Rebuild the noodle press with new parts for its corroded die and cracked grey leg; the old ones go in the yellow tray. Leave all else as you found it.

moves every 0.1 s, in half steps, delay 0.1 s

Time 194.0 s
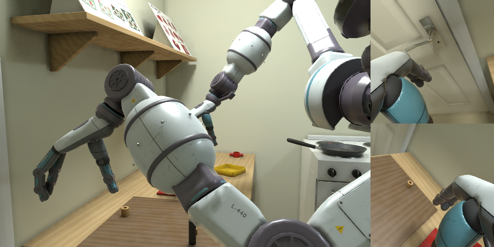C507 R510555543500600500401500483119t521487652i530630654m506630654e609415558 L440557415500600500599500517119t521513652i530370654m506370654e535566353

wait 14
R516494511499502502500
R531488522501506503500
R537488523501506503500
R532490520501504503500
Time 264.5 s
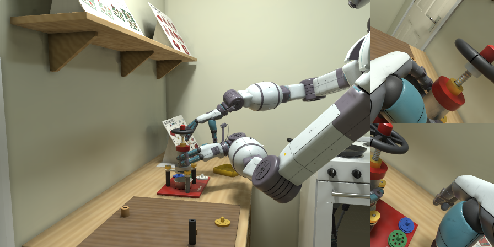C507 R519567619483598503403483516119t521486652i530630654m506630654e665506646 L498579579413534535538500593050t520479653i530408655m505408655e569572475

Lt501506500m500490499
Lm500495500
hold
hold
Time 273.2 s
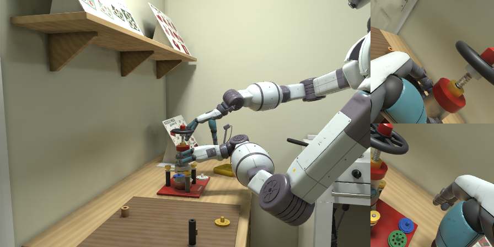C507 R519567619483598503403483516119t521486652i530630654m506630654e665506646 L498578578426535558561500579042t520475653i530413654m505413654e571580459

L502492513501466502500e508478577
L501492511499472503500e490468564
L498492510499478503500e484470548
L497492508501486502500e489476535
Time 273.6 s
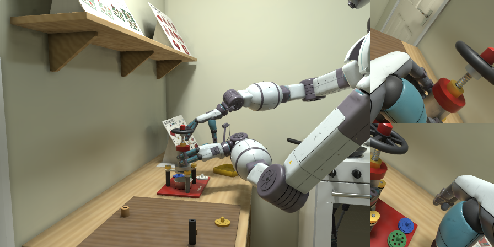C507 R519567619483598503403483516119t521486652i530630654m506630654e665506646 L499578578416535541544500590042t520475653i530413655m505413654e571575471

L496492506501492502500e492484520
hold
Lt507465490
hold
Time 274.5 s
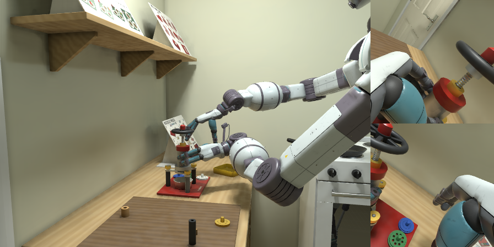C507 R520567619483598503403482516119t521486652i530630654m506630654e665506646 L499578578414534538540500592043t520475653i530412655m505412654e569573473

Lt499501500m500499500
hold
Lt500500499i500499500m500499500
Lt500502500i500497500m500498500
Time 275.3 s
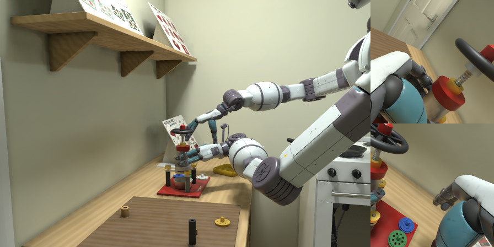C507 R519567619483598503403483516119t521486652i530630654m506630654e665506646 L498579579414534538540500591062t520484653i530402655m505401655e568572473

Lt501501500m500499500
L500500500500502500500
L499500498500508500500t501501500i500498500m500499500
L498500496500518500500e500516464
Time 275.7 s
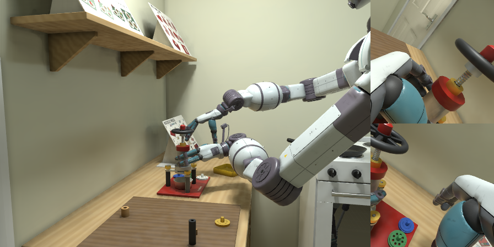C507 R519567619483598503403483516119t521486652i530630654m506630654e665506646 L498579579415534540543500590067t521486653i530399655m506398655e568573472

L496500493500528500500e505526444
L496500493500534500500
L495498491500536500500
L496498493500538500500
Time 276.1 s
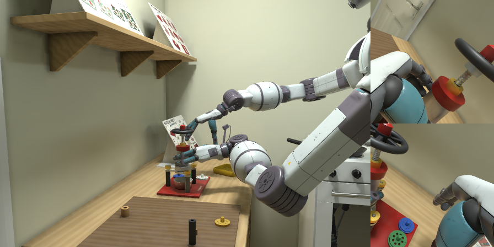C507 R520567619483598503403482516119t521486652i530630654m506630654e665506646 L498579578426534558562500579069t522486653i530398655m506397655e567577458

L495500496500538500500
L494500496501538502500e465490419
L495500494501540502500e461482419
L495500494500540500500e464478420
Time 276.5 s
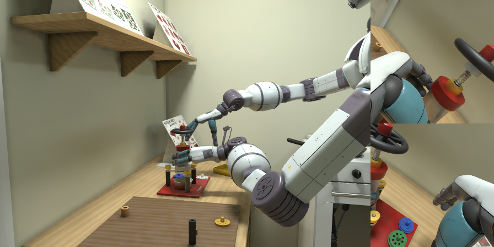C507 R520567619483598503403483516119t521486652i530630654m506630654e665506646 L497579578444534576581501559069t522487653i530398655m506397655e560575442

L495500494502538499500e466476425
L494500496502538499500e464472429
L492500497500540500500e463466431
L492498497500540500500e464462438
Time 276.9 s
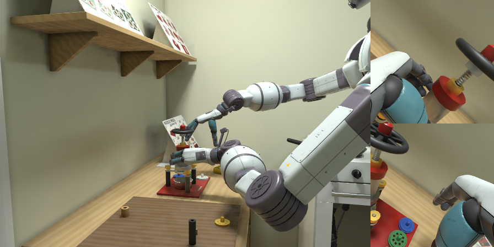C507 R520567619483598503403483516119t521486652i530630654m506630654e665506646 L497579578467534588594501535069t522487653i530398655m506397655e553570428

L491498496499538498500e464456442
L493502495499538498500e462454448
L492500497500540500500e460450453
L492500497500540500500e459446460
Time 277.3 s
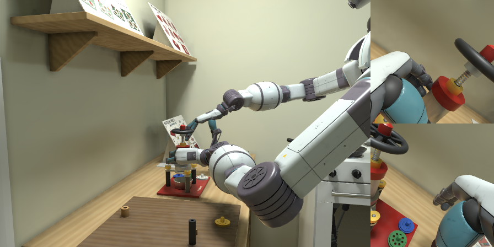C507 R519567619483598503403483516119t521486652i530630654m506630654e665506646 L497579578488534593599500512069t522487653i530398655m506397655e548563420

L490498498500538500500e458440470
L488498499500538500500
L491500500499540498500
L491500500499538498500
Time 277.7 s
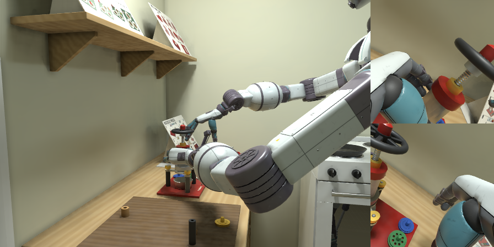C507 R519567619483598503403483516119t521486652i530630654m506630654e665506646 L497579578518534592598500481069t522487653i530398655m506397655e537548413

L489498501500538500500
L491500500500538500500
L489498501498538501500
L489498501497538499500
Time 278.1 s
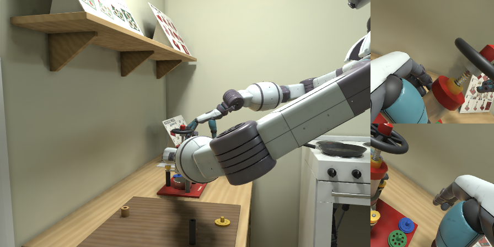C507 R519567619483598503403483516119t521486652i530630654m506630654e665506646 L496579578542534584589501455069t522487653i530398655m506397655e528533416

L490498503497538499500
L491500505498538501500
L491500505498538501500e482460561
L491500505498538501500e489472566
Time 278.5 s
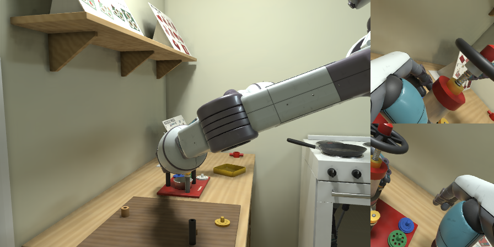C507 R519567619483598503403483516119t521486652i530630654m506630654e665506646 L496579578561534572576501435069t522487653i530398655m506397655e523523423

L493500504498534501500e493480566
L494498505500528500500e497484560
L497498504499520498500e500492545
L498500501497512499500e502496530
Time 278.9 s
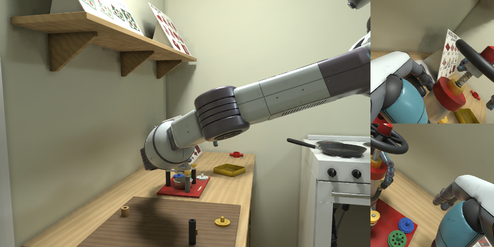C507 R519567619483598503403483516119t521486652i530630654m506630654e665506646 L495579578576534555558500419069t522487653i530398655m506397655e522518439

L498498501498506501500e501496515
Le499498507
hold
hold
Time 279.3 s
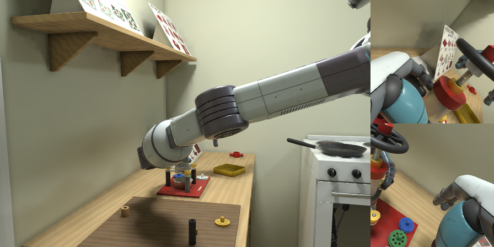C507 R520567619483598503403483516119t521486652i530630654m506630654e665506646 L495579578578534552556500417069t522487653i530398655m506397655e522518441

hold
hold
Lt500496500i500503500m500504500
L501500502502500499500t500495500m500501500
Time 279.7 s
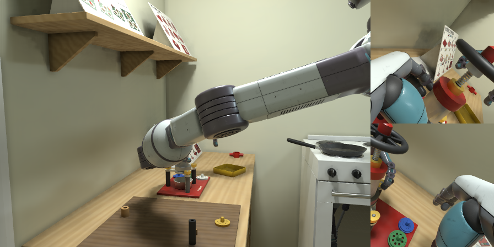C507 R519567619483598503403483516119t521486652i530630654m506630654e665506646 L495579578578535553556500417069t522486653i530398655m506397655e522518441

Lt500484499i499509499m500505499
Lt500498500i500502500m500502500
L500500500t500499500i500503500m500505500
Lt500503500i500504500m500504500
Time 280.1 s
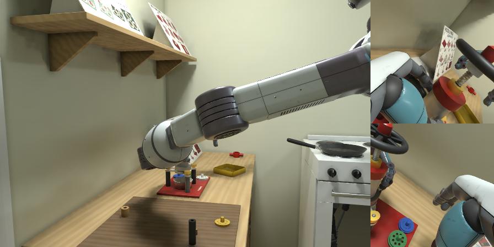C507 R519567619483598503403483516119t521486652i530630654m506630654e665506646 L495579579578534553556500417056t522479653i530403655m506402654e522518441

Lt500502500i500505500m500505500
Li500505500m500505500
Li500504500m500505500
Li500505500m500505500
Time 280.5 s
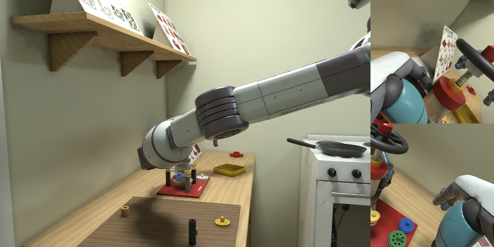C507 R519567619483598503403483516119t521486652i530630654m506630654e665506646 L495579579578534553556500417051t521481653i530410655m506409654e522518441

Lt500497500i500501500m500501500
Lt501484498i500509498m500504498
Lt502472495i500517496m500508498
Lt503467492i499521494m500511497
Lt502469492
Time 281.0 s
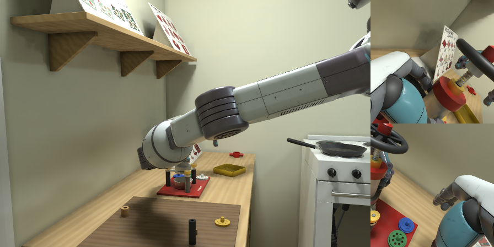C507 R519567619483598503403483516119t521486652i530630654m506630654e665506646 L495579579578534553556500417043t522475653i530412654m506410654e522518441

Lt503467491i499524493m500513496
L501500497500492500500
L503500496500482500500
L504500494500472500500i500523494m501512497
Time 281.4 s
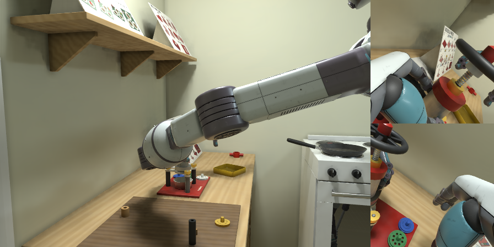C507 R519567619483598503403483516119t521486652i530630654m506630654e665506646 L495579579576534556559500419042t521475653i529412654m505411654e522519437

L505500493500466500500
L507500492500464500500
L508500494500462500500
L509498495500462500500
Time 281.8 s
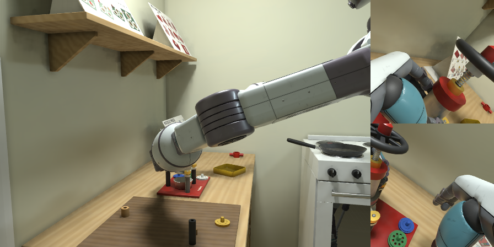C507 R519567619483598503403483516119t521486652i530630654m506630654e665506646 L495579578563534570574500433042t522474653i530412654m506411654e523521426

L509498495502462499500
L508498498502464499500
L508498498502464499500
L509498500502462499500
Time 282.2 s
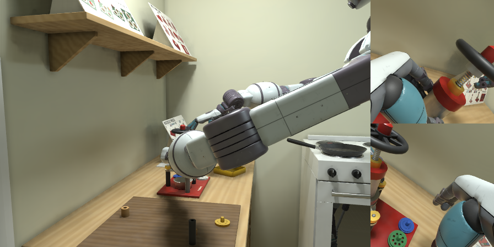C507 R519567619483598503403483515119t521486652i530630654m506630654e665506646 L496579578539535585591500459042t521475653i530413655m506411654e530536414

L511498499502462499500
L511496499502462499500e555588499
L510496502503462501500e555582510
L510496502503462501500
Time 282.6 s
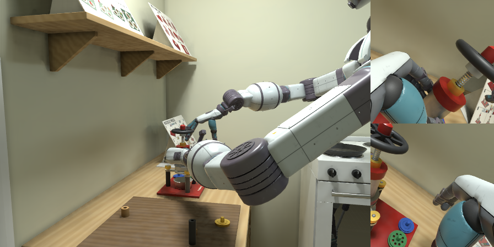C507 R519567619483598503403483516119t521486652i530630654m506630654e665506646 L496579578514535593599500485042t521475653i530412655m506411654e541553413

L511496503503462501500
L511494503503462501500
L511494503503462501500e547556543
L509494504503462501500e542548551
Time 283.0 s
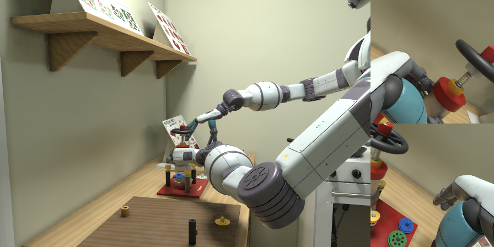C507 R519567619483598503403483516119t521486652i530630654m506630654e665506646 L497579577489535593599500512042t521474653i530412655m506412654e551566419

L509494504501462502500e541546558
L508494507501462502500e542542564
L508494507503460501500e540536569
L508494507503460501500
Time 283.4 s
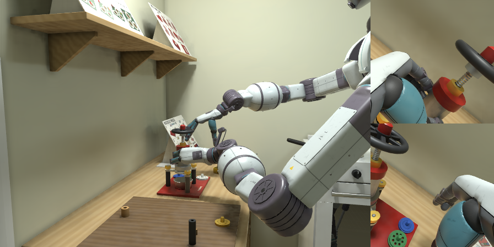C507 R519567619483598503403483516119t521486652i530630654m506630654e665506646 L497578577467535588594500535042t521475653i530412655m506412654e557573428

L506494508501462502500
L506492508501462502500
L505492509501462502500e533512582
L505492509501460502500e528506585
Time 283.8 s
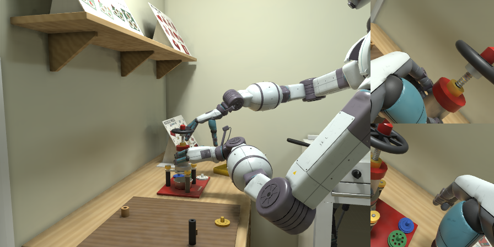C507 R519567619483598503403483516119t521486652i530630654m506630654e665506646 L498578578442535574579500562042t520475653i529413655m506412654e567580446

L503492510501460502500e528500587
L501492511501462502500e529496588
L501492511501462502500e524490587
L501492511501466502500e506478578
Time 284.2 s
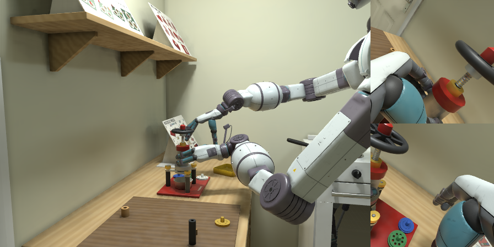C507 R519567619483598503403482516119t521486652i530630654m506630654e665506646 L498578578426535558562500579042t519475653i529413655m505412654e571580459

L501492511500472500500t507466491e490468564
L499490507498478501500e485468546
L498490505499486503500e486476534
L498490505501492502500e491486518
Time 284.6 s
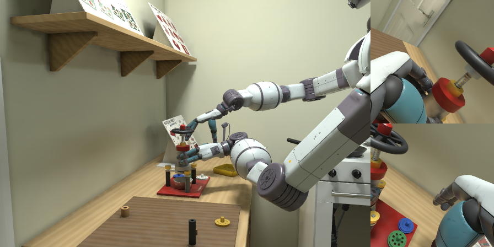C507 R519567619483598503403483516119t521486652i530630654m506630654e665506646 L499578578415535540543500590042t520475653i529413655m505412654e571575472

hold
hold
hold
hold
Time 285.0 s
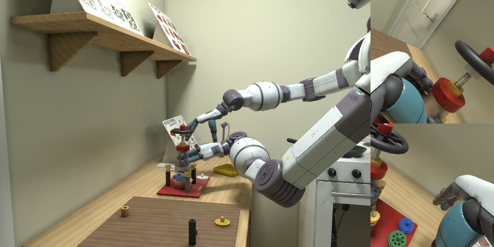C507 R519567619483598503403483516119t521486652i530630654m506630654e665506646 L499578578415535538541500591042t520475653i529413655m505412654e570574473

L497498504e492494502
L496502502t505474494i500518496m500509498e487490500
L496502502t502491499i500506499m500503500
Lt499500500i499500500m500499500
Lt499500500i500499500
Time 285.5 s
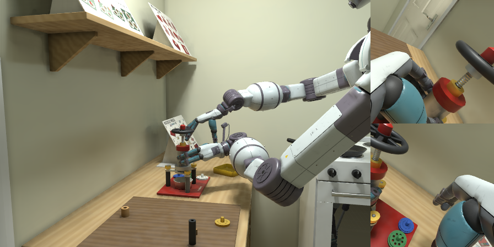C507 R520567619483598503403482516119t521486652i530630654m506630654e665506646 L499578578414534538541500591044t520476653i530412655m505412654e569573473

Lt499500500m500499500
Lt500500499i500499500m500499500
Lt500502500i500497500m500497500
Lt501505500i500493500m500493500
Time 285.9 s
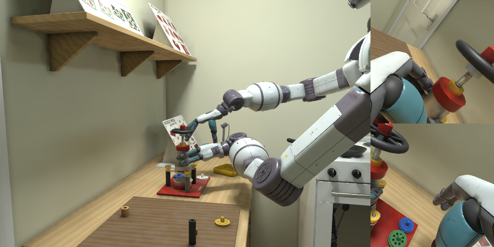C507 R519567619483598503403483516119t521486652i530630654m506630654e665506646 L498578578414534538541500591047t520477653i529410655m505409654e569573473

Lt501509500i500491500m500489500
Li500492500
Lt501504500m500496500
hold
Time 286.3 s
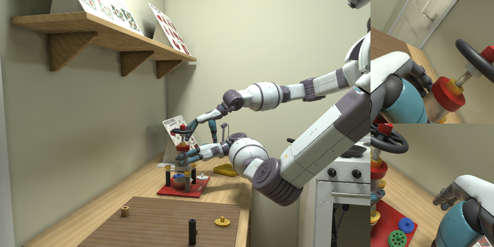C507 R519567619483598503403483516119t521486652i530630654m506630654e665506646 L498579579414534538541500591064t521485653i529401655m505399654e569573473

L500500500500502500500
L500500500500508500500i500498499m500499500
L498502496500516500500e500516464
L497500495500526500500i500499500e505526444
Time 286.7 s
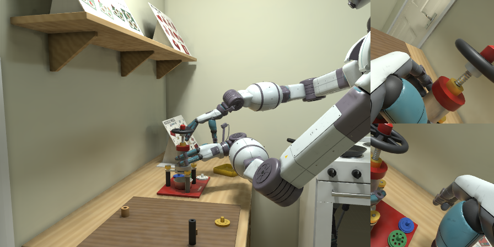C507 R519567619483598503403483516119t521486652i530630654m506630654e665506646 L498579579416534542544500590067t521486653i529398654m505398654e569574469

L496500493500534500500e495524428
L495498494501538502500e479512419
L494500492501538502500e472502415
L495500494501538502500e469496417
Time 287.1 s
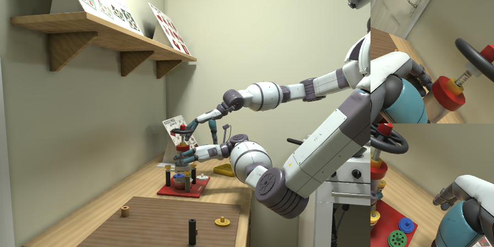C507 R520567619483598503403483516119t521486652i530630654m506630654e665506646 L498579578426535558562500579068t521486653i529398655m505398654e567577458

L495498496500540500500e467490418
L495500496500540500500e465486419
L493496495501538502500e464478422
L493500495500538500500e464474424
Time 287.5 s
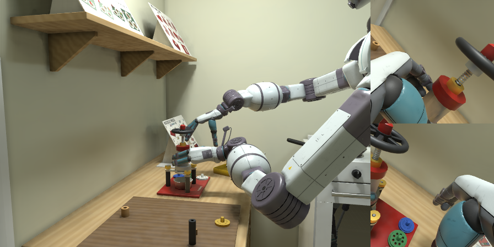C507 R519567619483598503403482516119t521486652i530630654m506630654e665506646 L497579578447534578583500556068t521486653i529398655m505398654e559575438

L493500495502540499500e464470429
L493500495502540499500e465466431
L492498497500538500500e464462438
L492498497500538500500e463458445
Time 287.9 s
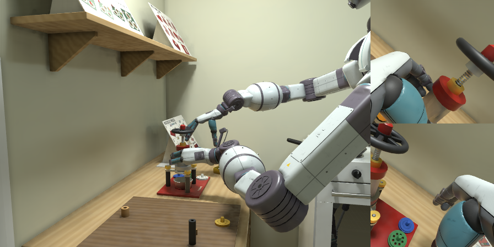C507 R519567619483598503403483516119t521486652i530630654m506630654e665506646 L497579578467534588594500535068t521486653i529398655m505398654e554570427

L492500497500540500500e460454448
L492500497500540500500e460448453
L489498497499538498500
L490498498499538498500
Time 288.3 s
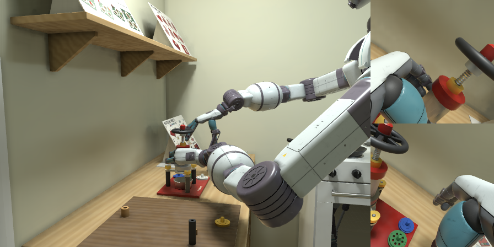C507 R519567619483598503403483516119t521486652i530630654m506630654e665506646 L497579578492534594600501508068t521486653i529398655m505398654e546561417

L490500498500540500500
L491500500500540500500
L490498498500538500500
L491500500499538498500
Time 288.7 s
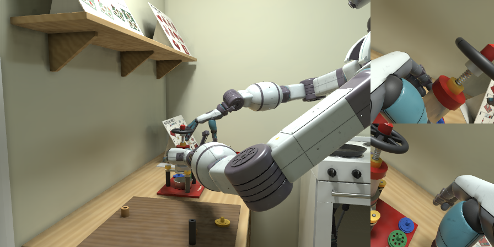C507 R519567619483598503403483516119t521486652i530630654m506630654e665506646 L496579578521534592597501477068t521486653i529398655m505398654e536545412

L491500500499538498500
L489498501498538501500
L490500503498538501500
L488498504498538501500
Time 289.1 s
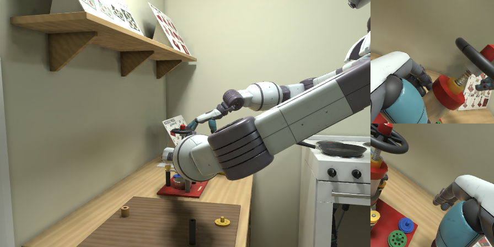C507 R519567619483598503403483516119t521486652i530630654m506630654e665506646 L496579578542534584589501455068t521486653i529398655m505398654e528533415

L491498505498538501500e473442557
L491498505498538501500
L494500505497538499500
L491498505497532499500
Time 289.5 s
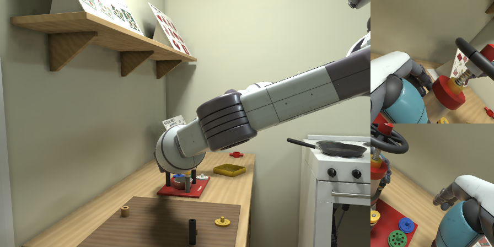C507 R519567619483598503403483516119t521486652i530630654m506630654e665506646 L496579578566534567571501430068t521486653i529398655m505398654e522519430

L493498504498528501500
L496500502500520500500
L499498503500514500500
hold
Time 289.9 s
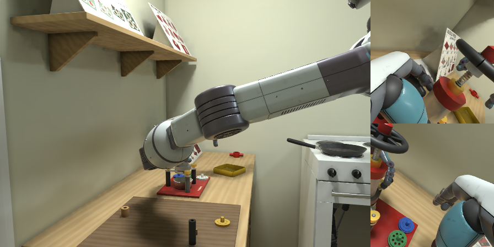C507 R519567619483598503403483516119t521486652i530630654m506630654e665506646 L495579578576534555558500419068t521486653i529398655m505398654e522518439

L498498501
hold
hold
L498498501t500498500i500501500m501502500
L499498503t500495500i500505500m501505500
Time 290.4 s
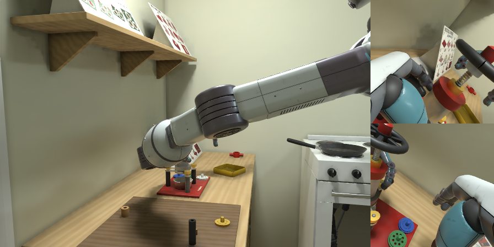C507 R519567619483598503403483516119t521486652i530630654m506630654e665506646 L495579578578534553556500417068t521486653i529398655m505398654e522518441

Lt500495500m500505500
Lt500495500i500505500m500505500
Lt500496500i500505500m500505500
Lt500496500i500505500m500505500
